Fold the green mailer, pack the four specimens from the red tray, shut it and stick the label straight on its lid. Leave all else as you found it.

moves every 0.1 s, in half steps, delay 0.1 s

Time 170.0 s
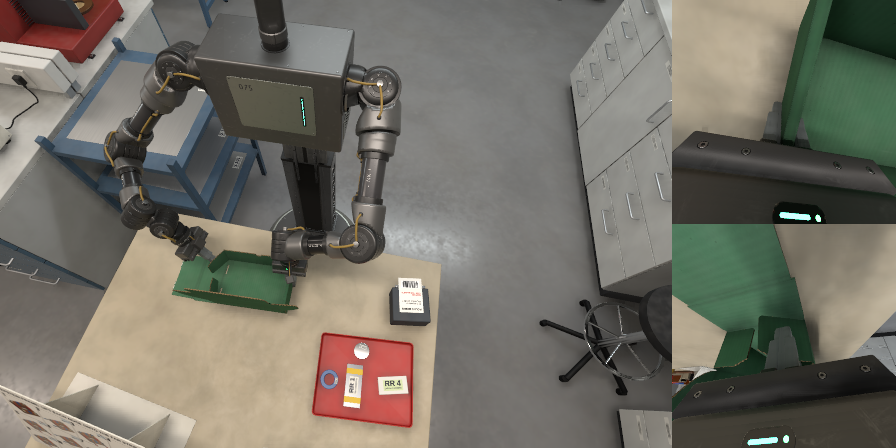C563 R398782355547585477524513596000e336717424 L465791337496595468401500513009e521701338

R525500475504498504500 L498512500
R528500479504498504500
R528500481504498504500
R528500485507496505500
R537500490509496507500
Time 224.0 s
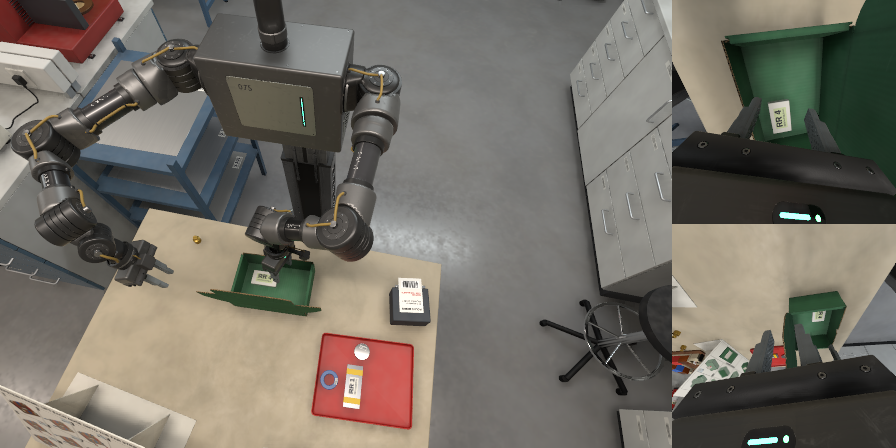C563 R387731323539591488509509599030e330662384 L463764339498599483451485414061e511665327

L591494483491536495500
L592498481491536493500
L592498479491536493500
L590502475493536493500
L593504469493536491500
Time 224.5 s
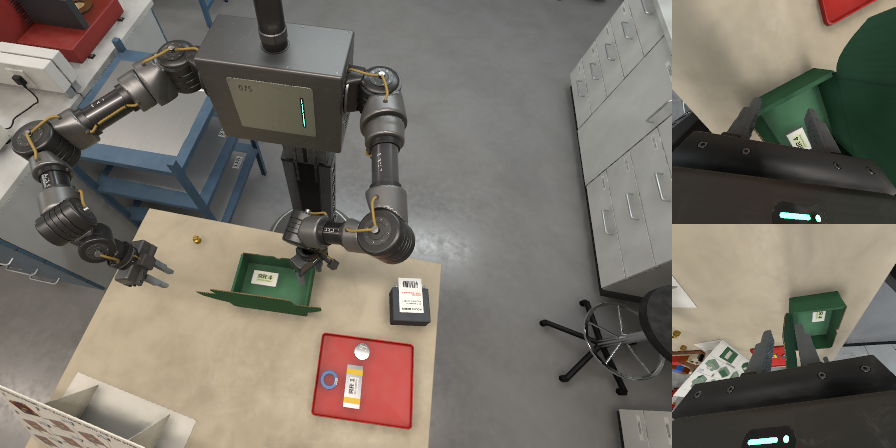C563 R387731323539591488509509599030e330663384 L486763335497597477426482435061e533663325

L592508459493536491500e605492516
L591510451493536491500e607492522
L584510448491536491500e608502530
L578510446491536491500e603508534
L567512438493536491500
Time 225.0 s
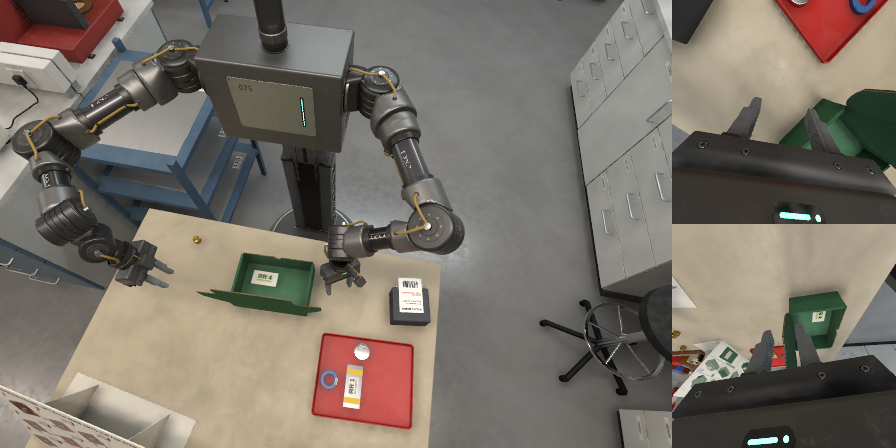C563 R387731323539591488509509599030e330663384 L510765323496596471407486465061e565662331

L556518431493538491500e568510530
L545522420493536489500e549520524
L536528411493534489500
L525536406495532491500
L517542405495530491500
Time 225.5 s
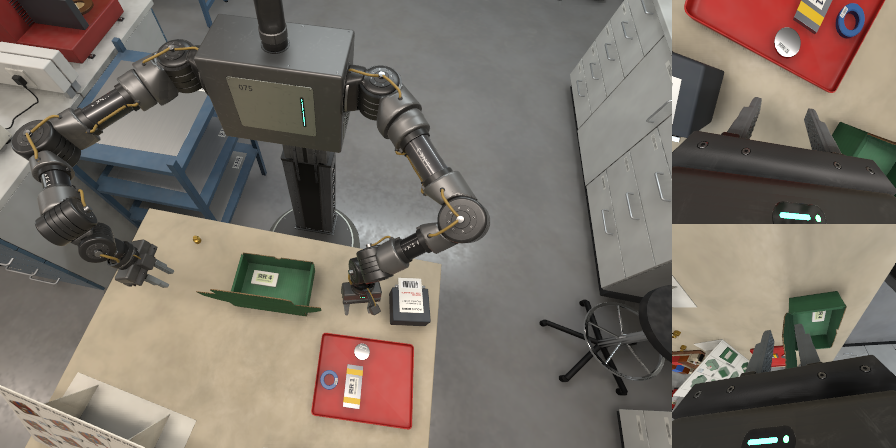C563 R387731323539591488509509599030e330663384 L522770307495594467401493493061e574665336

L512552412495526493500
L509558420497522492500
L503556439497516494500
L497548456
L495542474498504500500e476542501
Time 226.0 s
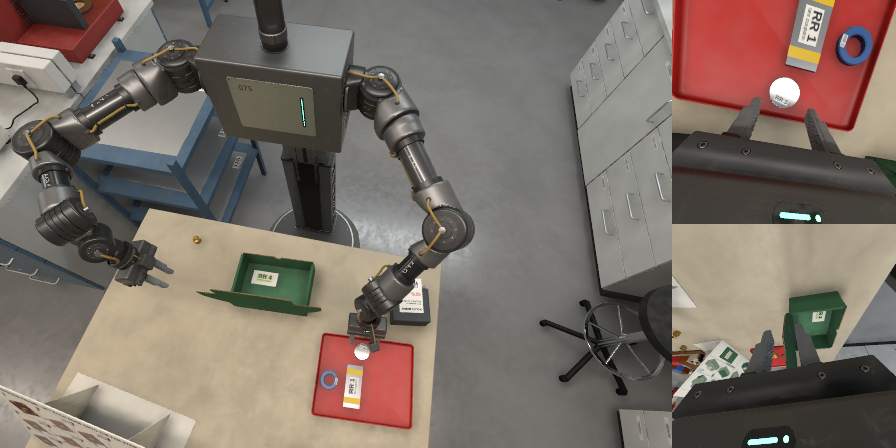C563 R387731323539591488509509599030e330663384 L526783286495594466401499513061e567673334

L494534487e484536504
L497526492e486528504
L497520494
L498512498
hold
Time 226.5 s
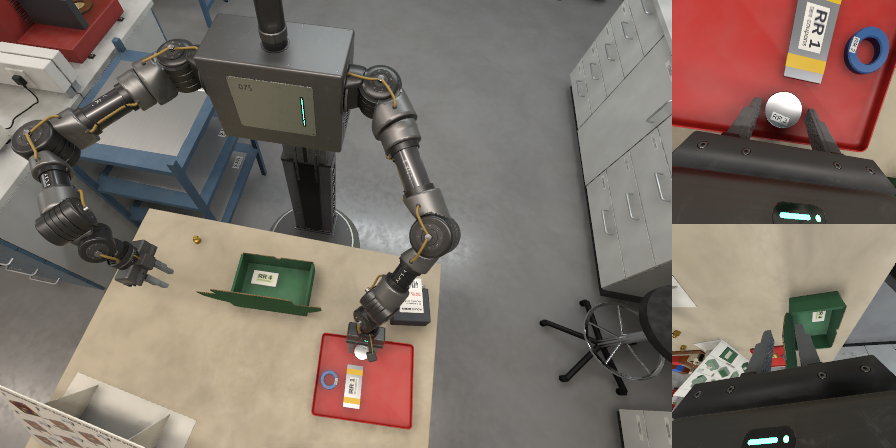C563 R387731323539591488509509599030e330662384 L525791281494594466401500515061e562681334

L500502500
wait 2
L502502500500500500493
L504502500
hold
L504502500500500500493
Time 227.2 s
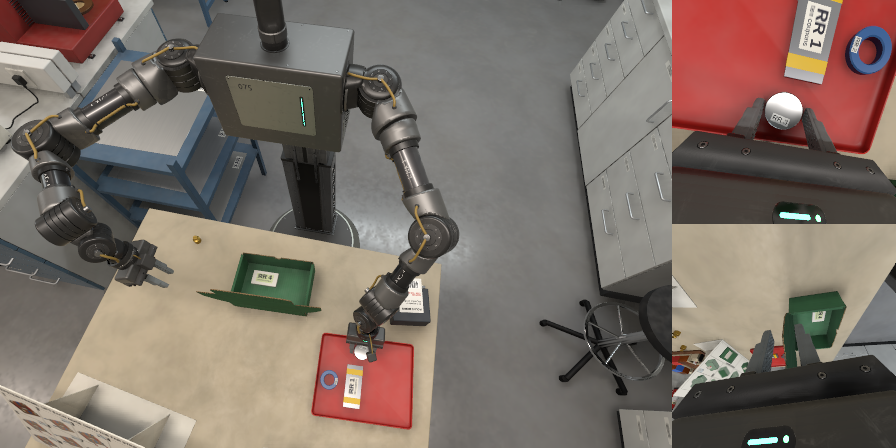C563 R387731323539591488509509599030e330663384 L525791281495594465401500515054e562681334

hold
L502502500500500500493
hold
hold
L502464518502500500504
L504428538
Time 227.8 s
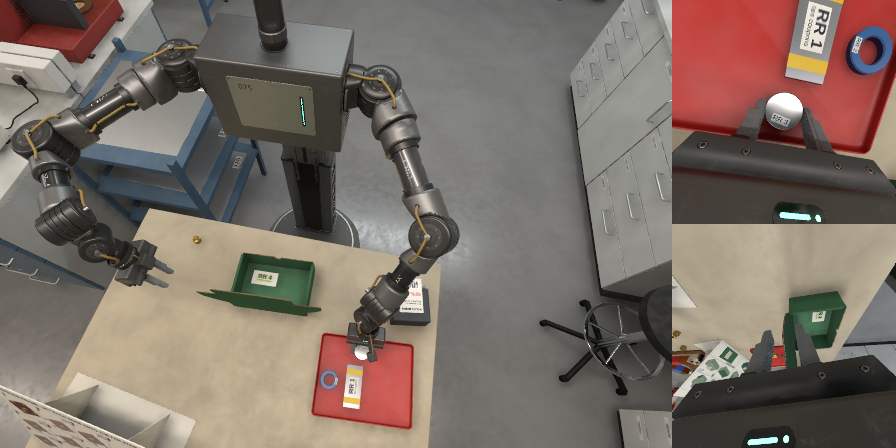C563 R387731323539591488509509599030e330663384 L525791281495594465401500515049e562681334

L497410559
L490424584500500500500
L481438595
L477448597e525468505
L473456598
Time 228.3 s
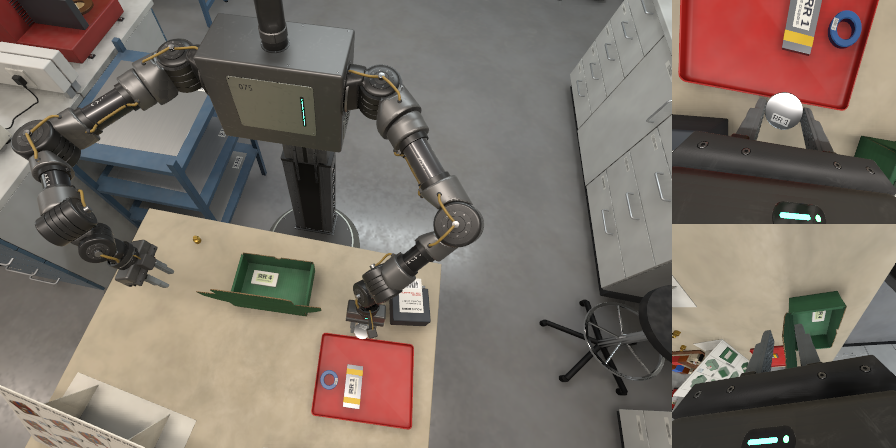C563 R387731323539591488509509599030e330663384 L524774297495594465401500515049e574670337

L467462598
L453468594
L435474584
L417480568
L406486553e376500458
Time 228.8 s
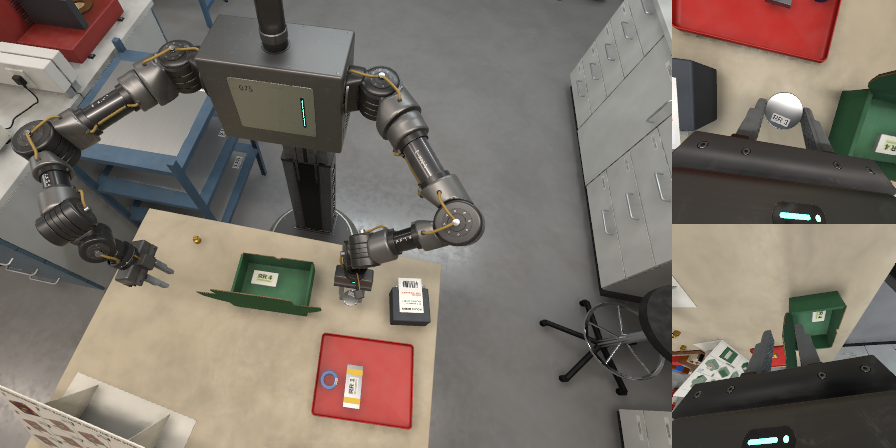C563 R387731323539591488509509599030e330663384 L514766320494594466401500515049e570667334

L396490540e361498462
L391492533e356500471
L391496529e361504484
L392498525e369506495
L389500519e376508505
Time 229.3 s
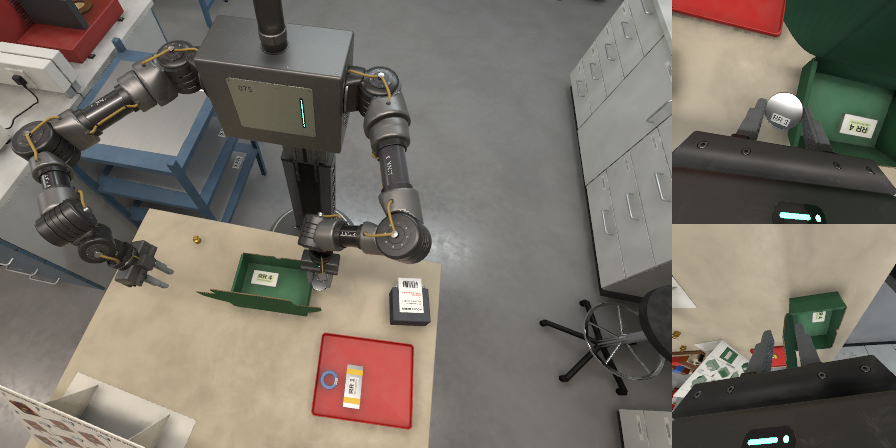C563 R386731323539591489509508599030e330663384 L489764330495594466401500515049e538667326

L391504515e387510511
L390502509e391504517
L390500507e390486521
L392504503e394486527
L393508500e405498531
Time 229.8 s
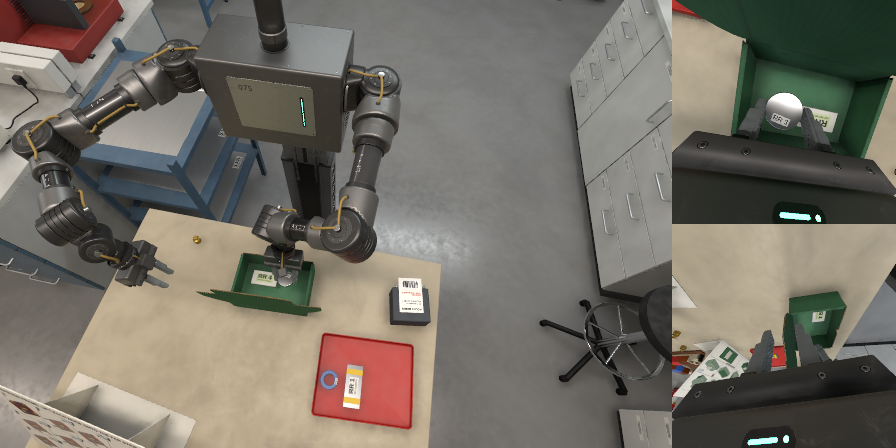C563 R387731323539591489509508599030e330662384 L458765333495594466401500515049e503667330

L399524496e425530533
L412540490
L438566485
L464586482e477570531
L486586482e497570525
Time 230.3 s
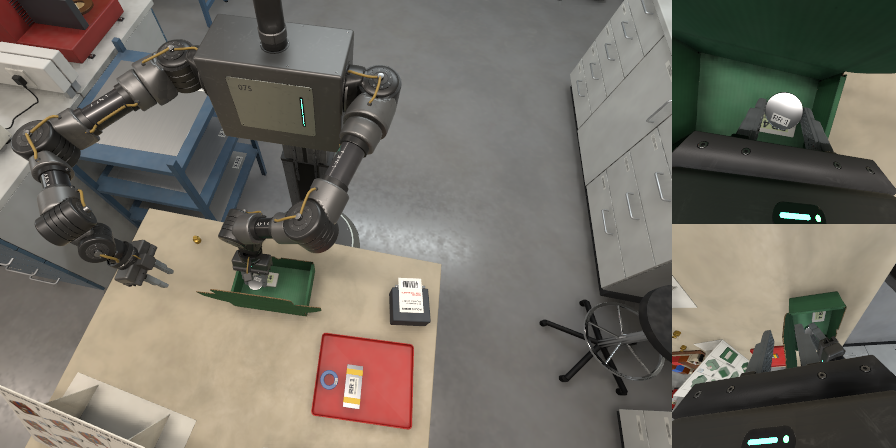C563 R386731323539591488509509599030e330663384 L438773331495594466401501515049e489675337

L498570484e508562519
L503550490e512548513
L504534496e511536511
L502522498
L500516498
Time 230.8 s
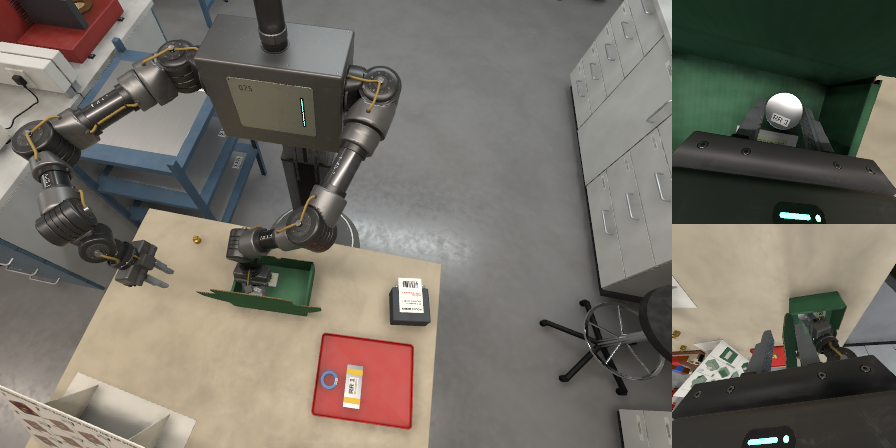C563 R387731323539591488509509599030e330663384 L436789328495594466401500515049e489689342

hold
hold
hold
L502500500500500500514
L502500500500500500508
hold
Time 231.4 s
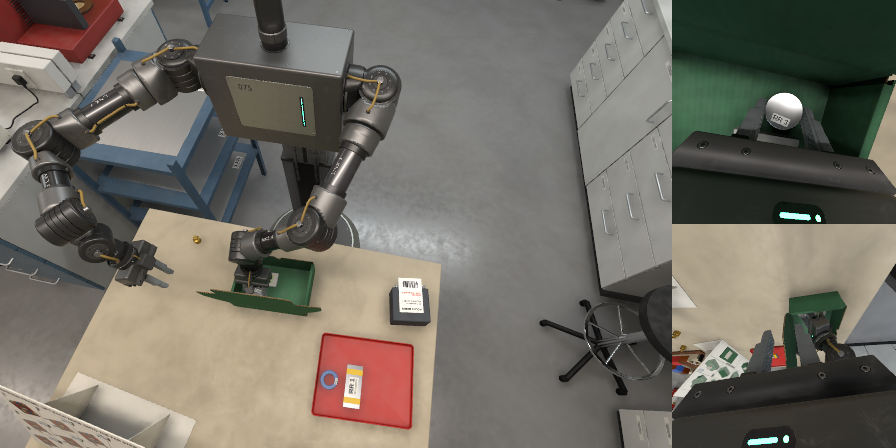C563 R387731323539591488509509599030e330663384 L435791328495594466401500515049e489691343

hold
L500494502
L499458510
L502418518
L513396523
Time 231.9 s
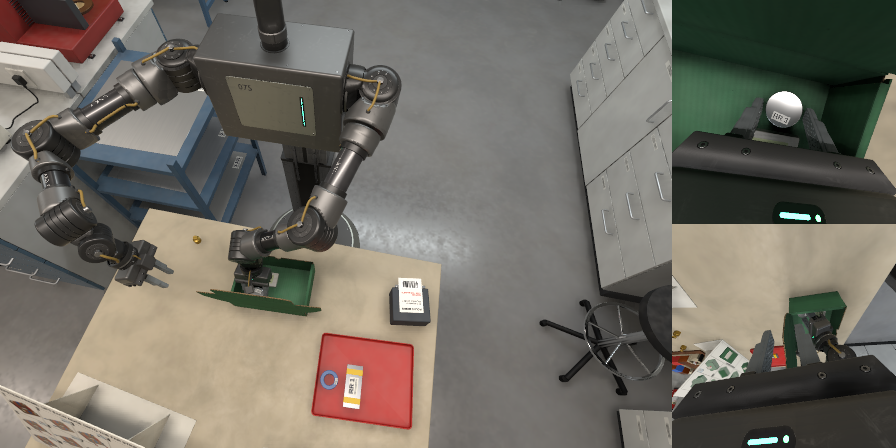C563 R387731323539591488509509599030e330663384 L435789329495594466401500515057e490689342

L527400523
L550418518e530434464
L570440512e532424464
L557468505e522442477
L527488503
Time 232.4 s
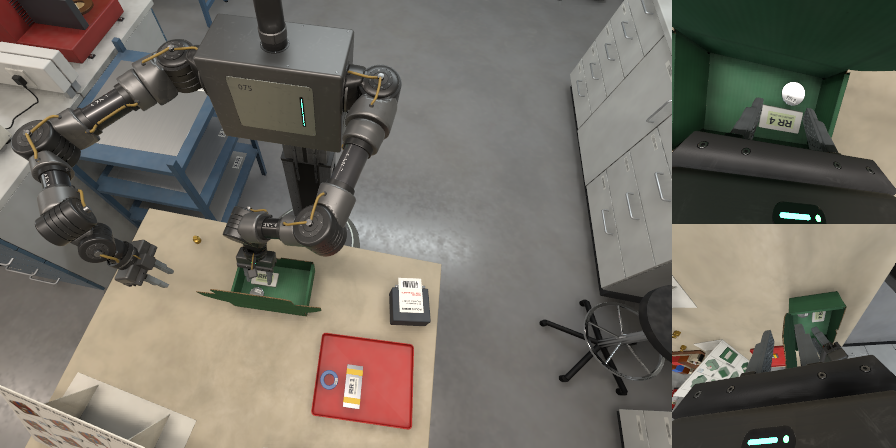C563 R386731323539591488509509599030e330663384 L444767333494594466401499515057e496673333

L506498501
hold
hold
L542496499500500500471
L584490498
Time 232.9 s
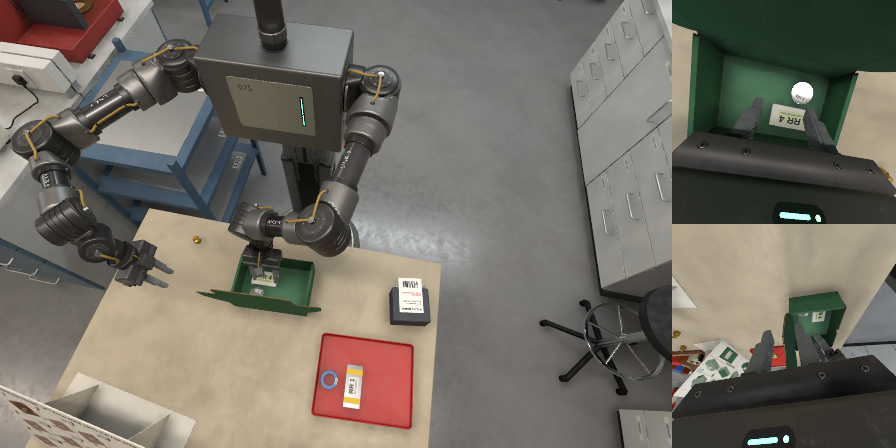C563 R386731323539591488509509599030e330663384 L447765334495594466401500515057e497670332

L610490495
L610492491
L609496489
L605498488e603488486
L605500486e608488491
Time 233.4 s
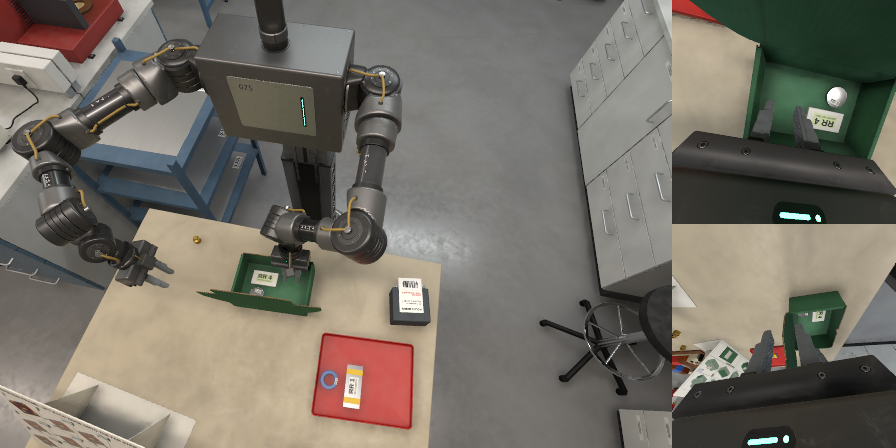C563 R387731323539591488509509599030e330663384 L471763332494594466401499515028e519668326

L605500482
L604500476
L605502470
L604504464
L602508456e629492535
